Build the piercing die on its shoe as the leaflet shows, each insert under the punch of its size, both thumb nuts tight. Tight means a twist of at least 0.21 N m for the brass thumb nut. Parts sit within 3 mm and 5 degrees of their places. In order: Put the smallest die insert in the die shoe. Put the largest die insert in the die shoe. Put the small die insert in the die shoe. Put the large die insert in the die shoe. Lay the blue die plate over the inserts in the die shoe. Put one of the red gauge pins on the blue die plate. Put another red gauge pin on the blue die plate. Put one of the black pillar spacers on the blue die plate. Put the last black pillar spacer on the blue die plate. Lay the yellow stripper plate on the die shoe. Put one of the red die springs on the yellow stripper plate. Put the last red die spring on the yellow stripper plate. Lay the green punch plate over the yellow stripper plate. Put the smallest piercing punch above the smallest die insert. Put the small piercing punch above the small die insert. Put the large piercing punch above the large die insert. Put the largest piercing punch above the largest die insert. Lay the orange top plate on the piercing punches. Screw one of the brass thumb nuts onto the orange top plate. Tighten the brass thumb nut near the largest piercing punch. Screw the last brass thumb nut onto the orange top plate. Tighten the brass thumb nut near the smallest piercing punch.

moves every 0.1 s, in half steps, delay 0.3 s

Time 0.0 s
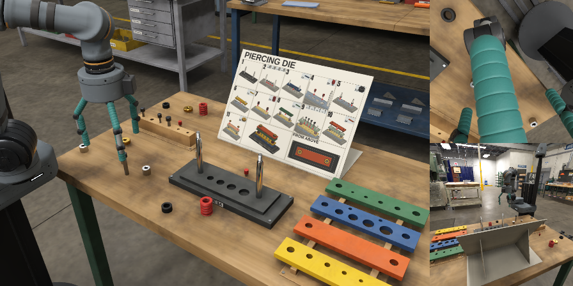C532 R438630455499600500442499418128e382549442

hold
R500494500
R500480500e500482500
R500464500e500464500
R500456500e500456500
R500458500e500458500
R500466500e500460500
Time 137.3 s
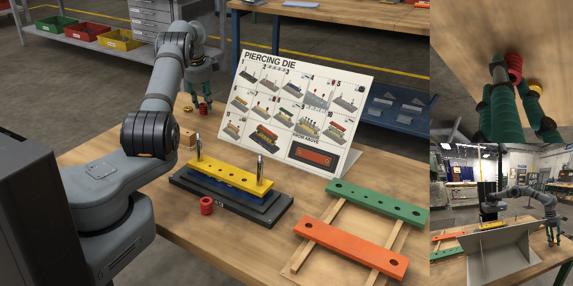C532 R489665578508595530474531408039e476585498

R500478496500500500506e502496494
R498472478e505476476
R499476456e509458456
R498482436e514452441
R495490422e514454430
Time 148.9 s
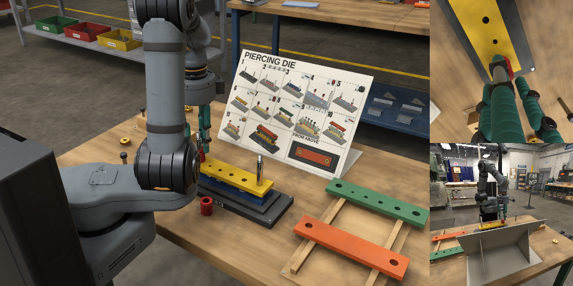C532 R489641474500600500472500404039e481540423

R527492466497476501503
R524508469497480501500
R519514475500484500500
R516520472501482498500
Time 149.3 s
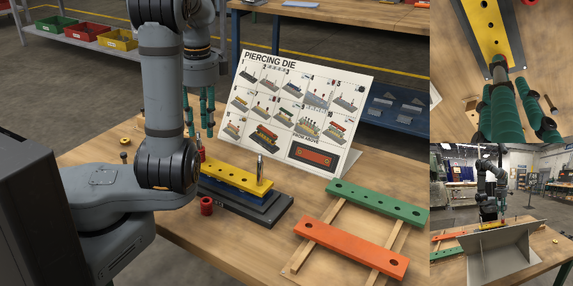C532 R492630469500600500483501402039e481538415

R515528463498476499500
R511536453500470500500
R506540444500466500500
R495542439500464500500
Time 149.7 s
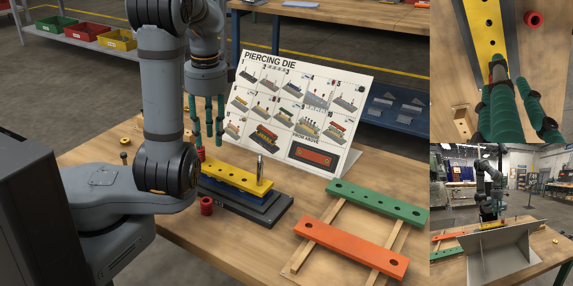C532 R496633463500600500497500400042e481537410

R488542439500464500500
R484540444500468500500
R485534448500472500500
R487524462498478499500
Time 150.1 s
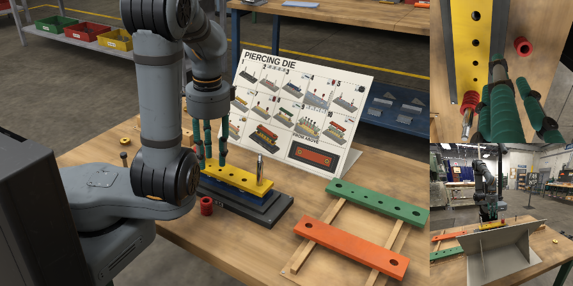C532 R496642450500600500523500403042e481537404

R492514477498486499500
R495508491
hold
R500500500
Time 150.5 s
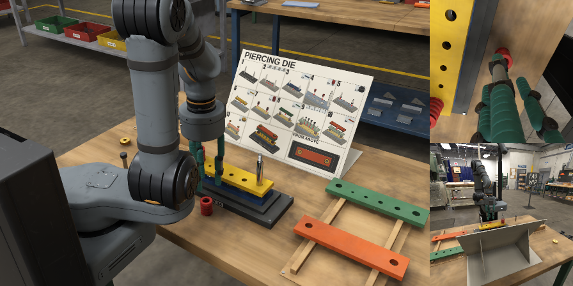C532 R494649441501600500542500409042e479537398

hold
R500502500
R500512500
R500526500
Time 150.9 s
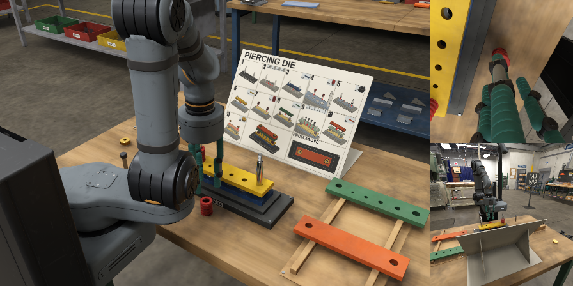C532 R493649440500600500543499410042e479537398

R501542498
R501552498e513514531
R499552497
R499544497e505520526
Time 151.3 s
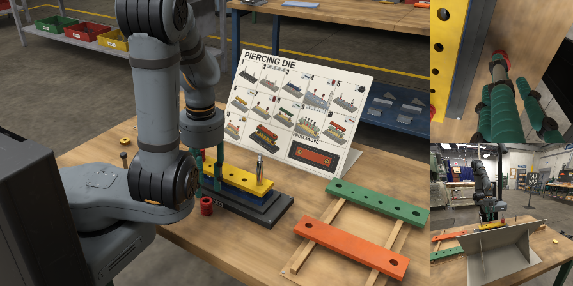C532 R493653440500600499543499409042e480537400

R500536500e503520519
R500530500
R500516500
hold
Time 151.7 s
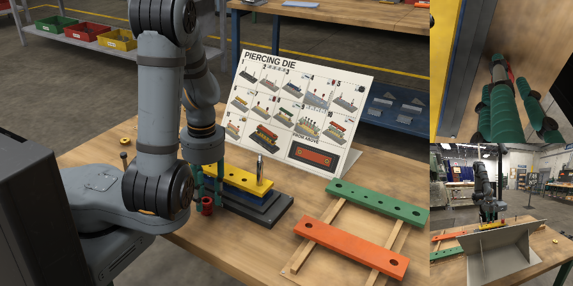C532 R493664440500600499542499409042e482541408

hold
R499500497502500501482
hold
hold
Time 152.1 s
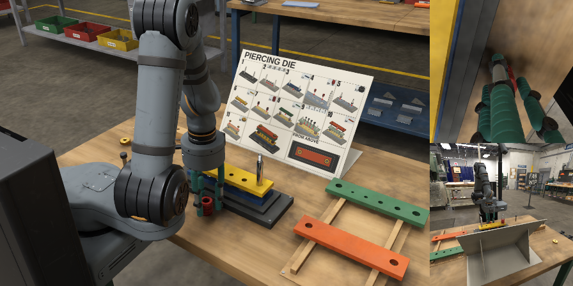C532 R493667440500600499543499410042e483543411

hold
hold
hold
R500498500500500500492
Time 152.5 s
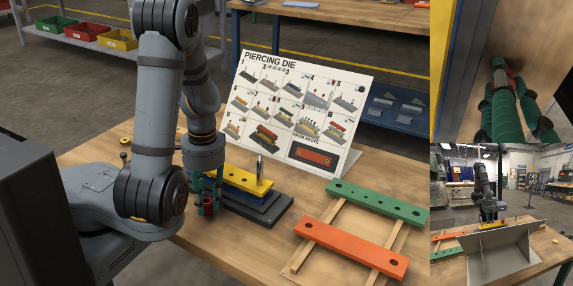C532 R493667439500600500542500409031e483543410

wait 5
R500488500
R500472500
R502448501e485486457
R504426502500498500500e479484441
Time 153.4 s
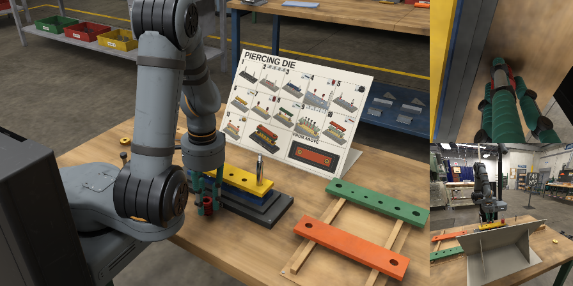C532 R493667439500600500542500409031e483543410

R513410501500492500500
R524406504498484499500
R543414507498474499500
R554426510498468499500
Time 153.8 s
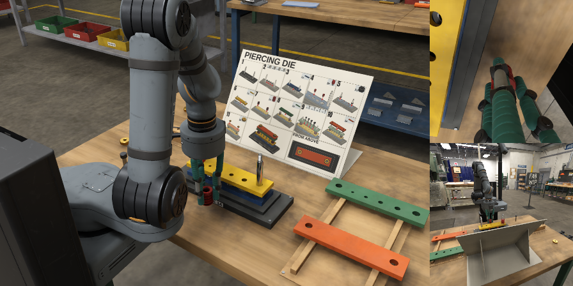C532 R493657440500600500543500410031e480540401

R559440509498464499500
R559452509498464499500
R561458510499464497500
R561458510499464497500
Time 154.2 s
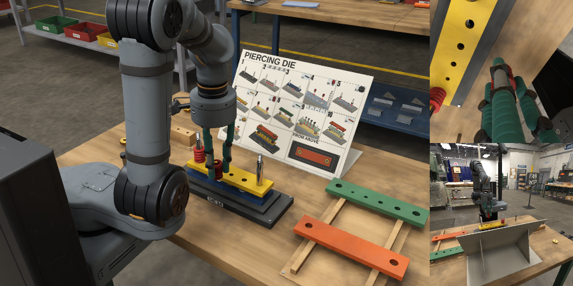C532 R501638441500600501558501419031e478537393

R559458509499464497500
R557462508499466497500
R551470508498470499500
R540480508500476500500
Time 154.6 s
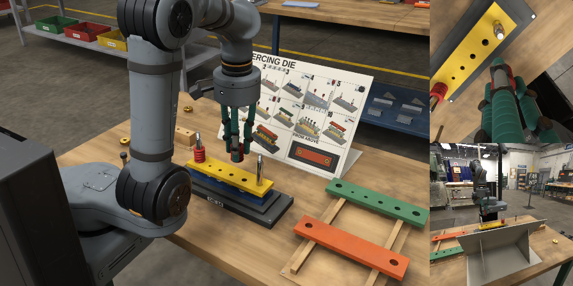C532 R514628443500600500578501437031e482538396

R526498504501484498500
R513512501501492498500
R504510500
hold
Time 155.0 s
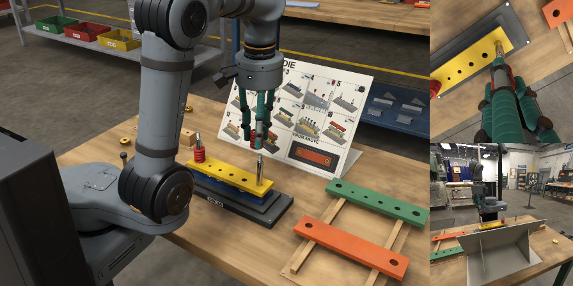C532 R525621445499600500590501456031e487539401

hold
hold
R497510501
R497520501
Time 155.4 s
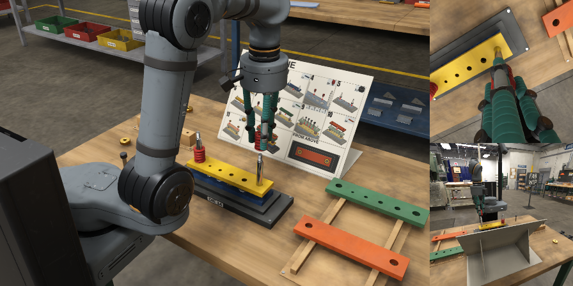C532 R527623445500600500592500460031e488539401

R499532502
R500538500
R500542500
R502546501
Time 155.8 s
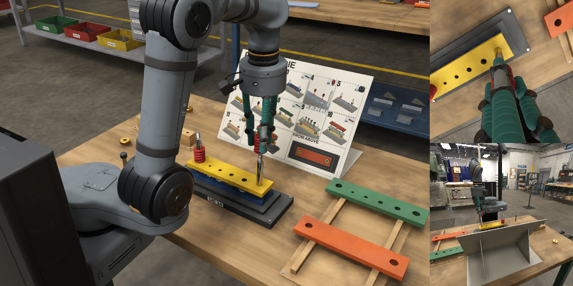C532 R526626445500600500592500460031e488540401

R500556500
R502564501
R502558501
R501544503
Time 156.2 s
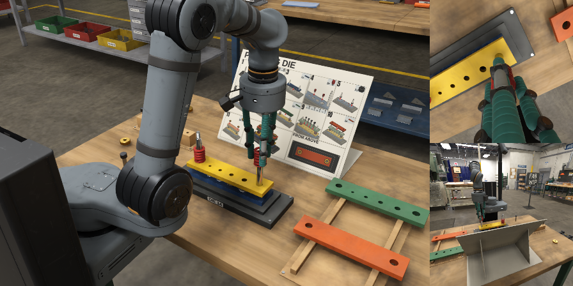C532 R526636445500600500591500460031e490541403

R501530503
R502520501
R502510501
hold
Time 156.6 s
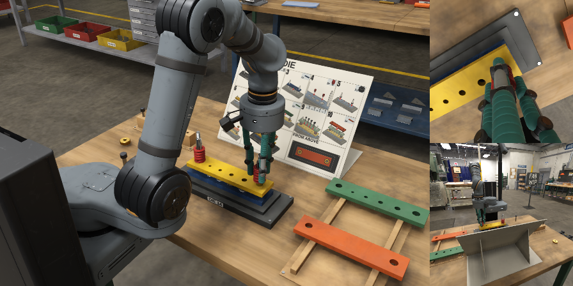C532 R526648445499600500591500460031e494543407

hold
hold
R502498501500500500515
R502498501500500500508
R500500500
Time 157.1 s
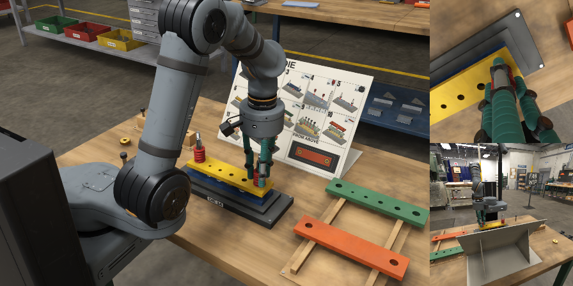C532 R526650445500600500591500460031e494544407

hold
R498500499
hold
hold
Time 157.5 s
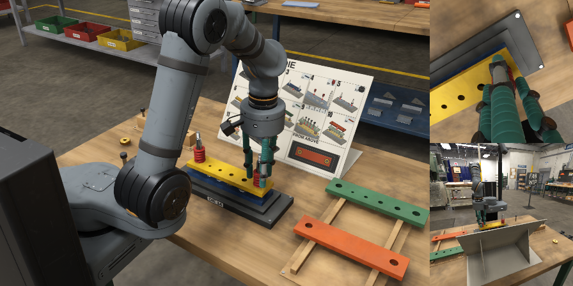C532 R527650445500600500592501460039e494544408

R500488500
R500472500
R500446500
R502422501
R513408505500510500500
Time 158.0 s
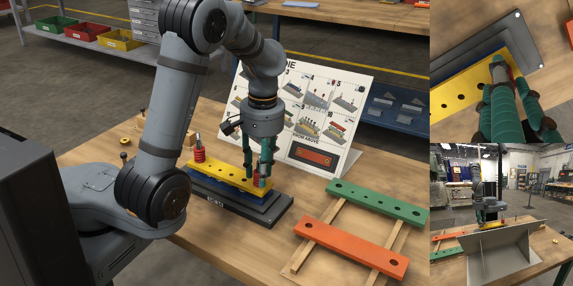C532 R526649445499600500591501460039e494543407

R528410511498520499540
R543432516498530499540e519508517
R551460519499534502540
R546482515499532502540
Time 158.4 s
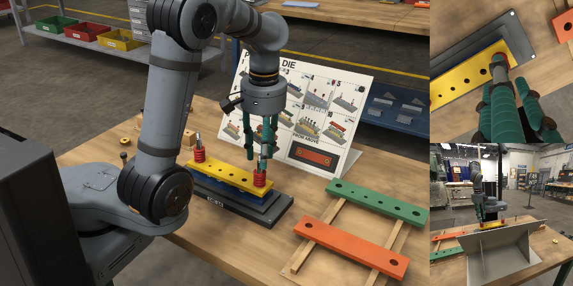C532 R528633446500600501590500457039e491540403

R542494513500530500540
R554504510498538499537
R571510506499550497500
R584524500501560498500
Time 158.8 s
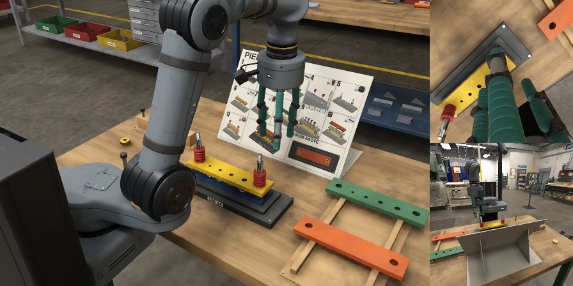C532 R537623449499600500578501438062e496542408

R591536490501564498500
R590544481501564498500
R590550476501564498500
R591554475501566498500
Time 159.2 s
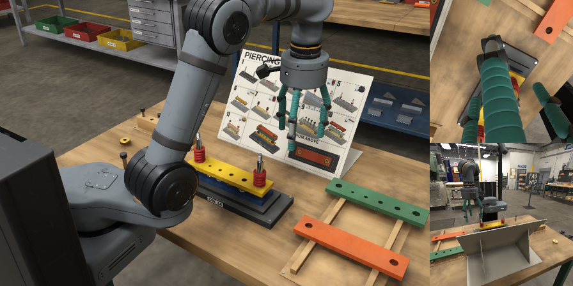C532 R551625450499600499551500414098e506547414

R591554473501566498500
R589554472502566496500e565560499
R588554471502564496500
R583552472502560496500
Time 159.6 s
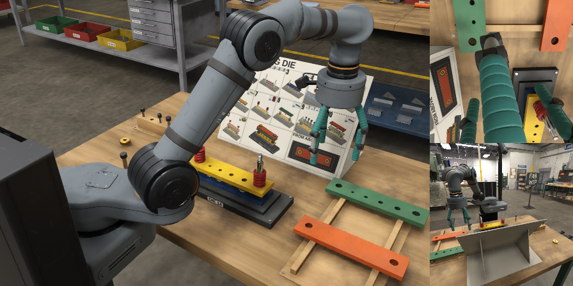C532 R570636445499600499505499400099e520556417

R574546479500552496500
R554534485499538497500
R534518492501524498500
R518506494
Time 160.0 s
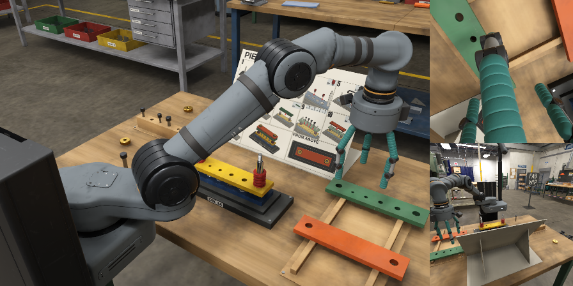C532 R589647439499600500458499409099e535570418

R507502499
R502500501499500497500
hold
hold
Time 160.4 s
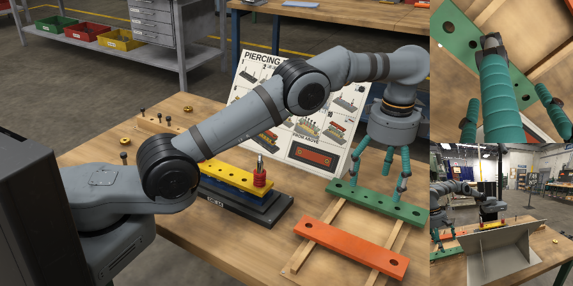C532 R597652437499600500440499420099e541579419

R500510500
R500520500
R501532503
R500540504
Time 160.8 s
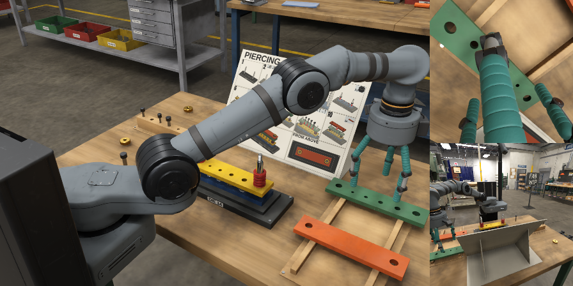C532 R597652437500600500440500420099e541578419

R498544504
R500538500
R501530498
R500522500
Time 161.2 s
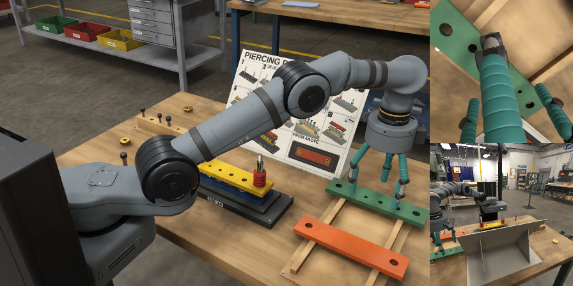C532 R597659438500600500440499420099e541580419

hold
R500502500
hold
R501500498500500500471
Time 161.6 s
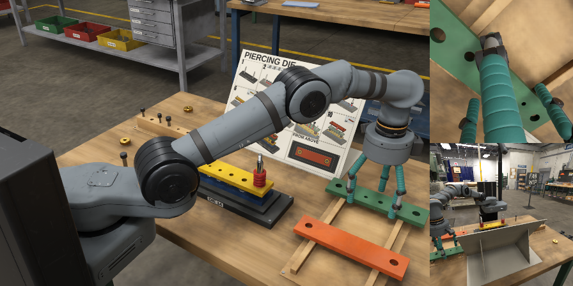C532 R596666437500600500440499420099e542582419

hold
hold
hold
hold
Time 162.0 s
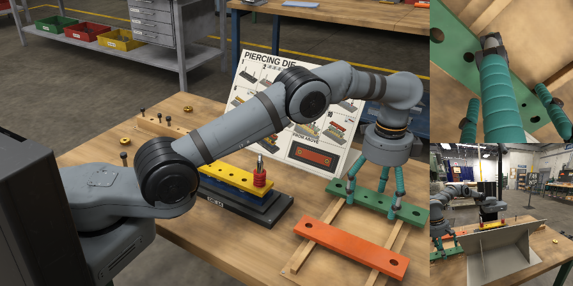C532 R596666437500600500440500420098e542582419

R500500500
hold
hold
R500488500
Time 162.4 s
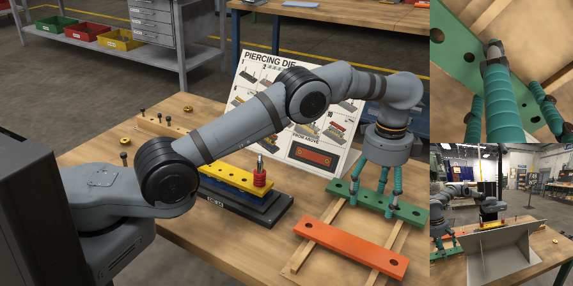C532 R597666437500600500440500420082e542582419

R497472501
R488442504
R474416506e473450493
R445410512
R420424517503500499500
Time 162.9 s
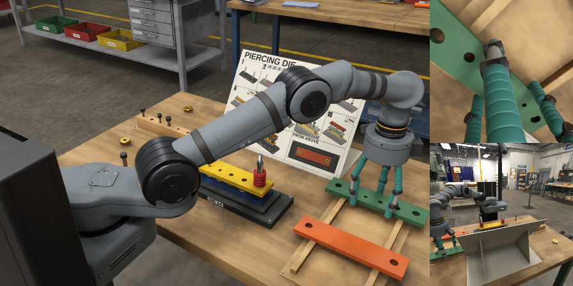C532 R596665437499600499440498420082e542582419

R405436521
R399442519
R401444520
R401446520
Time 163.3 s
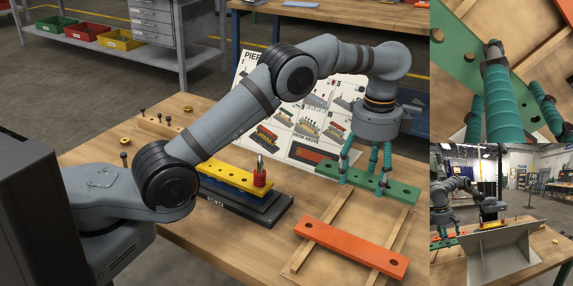C532 R586649440501600499440500420082e532568417

R401446520
R400448522e434464481
R398452523e435470480
R396458522e435466484
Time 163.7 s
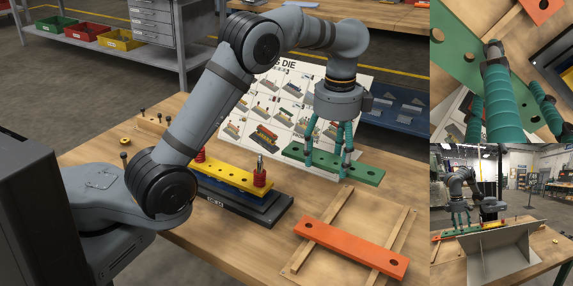C532 R565639444501600499440500420082e515553414

R394466521
R393474523
R393480523
R393484523
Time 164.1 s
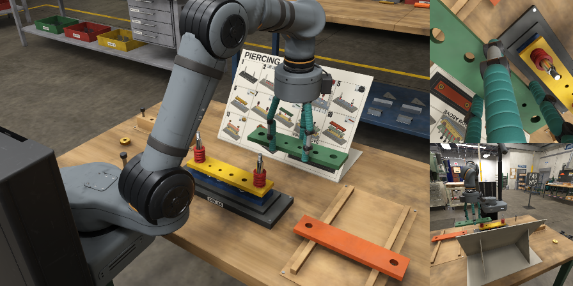C532 R544630449501600499440500420082e500545410

R398488523
R412490520
R436492515
R459492509503500503500
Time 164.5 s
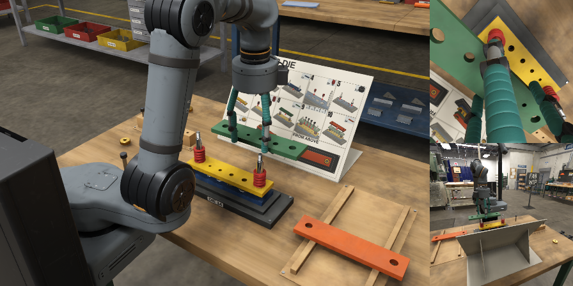C532 R521627454501600499440500420082e488540406

hold
R496492500
hold
hold
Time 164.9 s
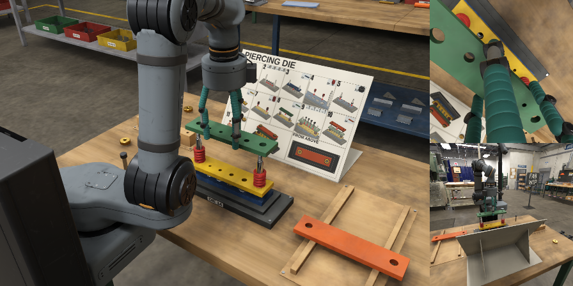C532 R506627457500600499440500420082e483539404

hold
R500494500
R500496500
R500498500
R498498499
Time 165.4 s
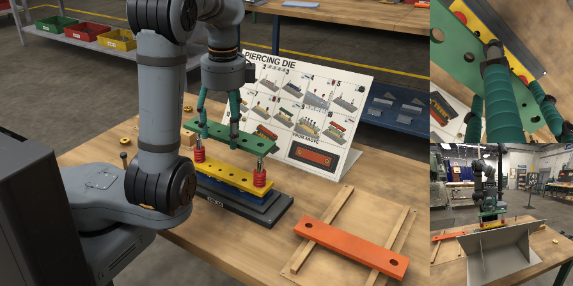C532 R506627457500600500440500420082e483539404

R498498499
R498498499
R498500499
R498502499
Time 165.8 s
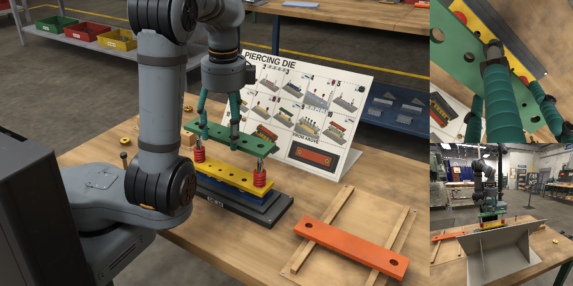C532 R506628457500600500440500420082e483539405

R500502500
R500502500
R498502499
R498502499
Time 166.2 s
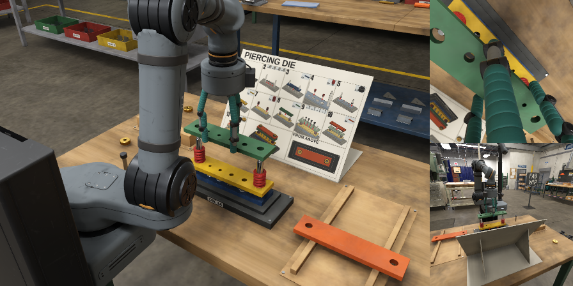C532 R506630457500600500440500420082e483539405

R498500499
R500498500
hold
hold
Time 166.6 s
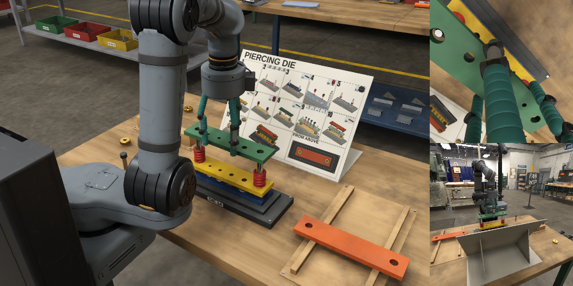C532 R506632457500600500440500420082e483539406

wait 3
R498492499
hold
hold
R498502499
R498512499
R498520499
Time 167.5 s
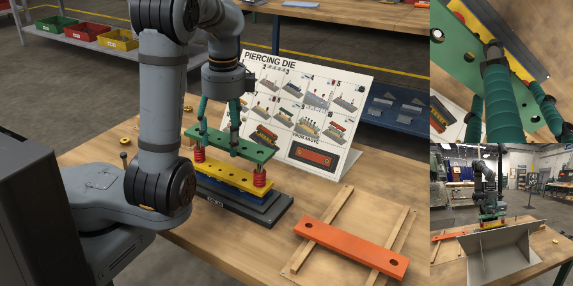C532 R506632457500600500440500420082e484539406

R498522499
R499522502
R499518502
R499508502
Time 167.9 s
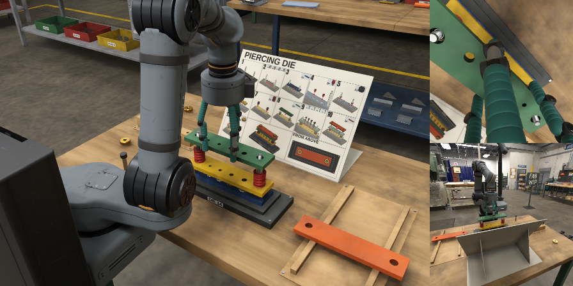C532 R506637457500600500440500420082e484539407

hold
hold
hold
R499492502
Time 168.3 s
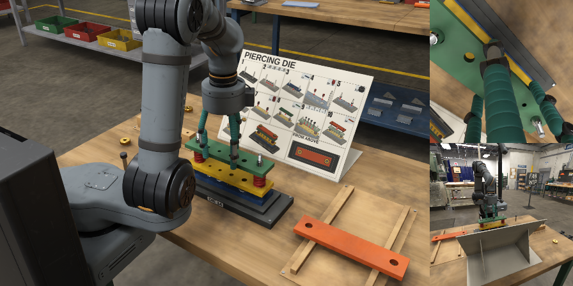C532 R506641457500600500440500420082e485540409

R499496502
R499500502
R499502502
R499502502
R499502502
R499502502
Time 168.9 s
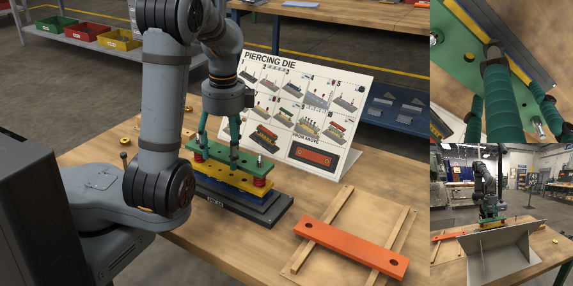C532 R506642457500600500440500420082e485540409

hold
hold
R499494502
hold
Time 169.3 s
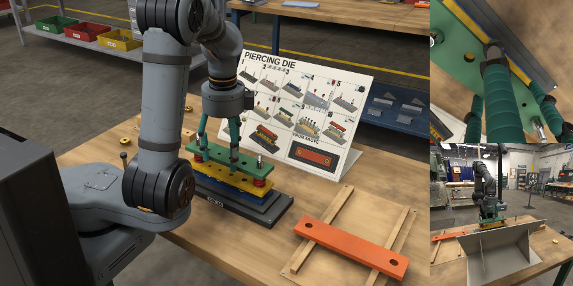C532 R506643457500600500440500420082e485541410

hold
hold
hold
hold
R500492500
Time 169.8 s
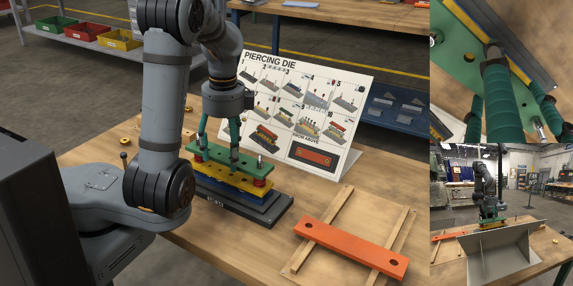C532 R506643457500600500440500420082e485541410

hold
hold
hold
R500500500500500500514
R500500500500500500512
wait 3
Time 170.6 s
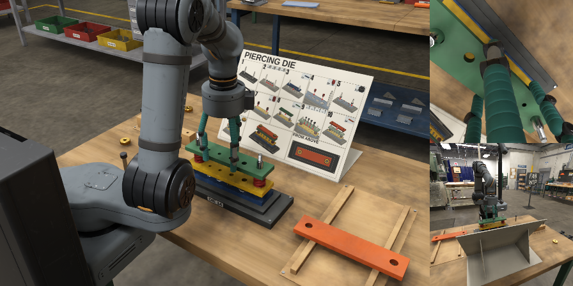C532 R506643457500600499440499420083e485541410

hold
hold
R497488501
R497472503
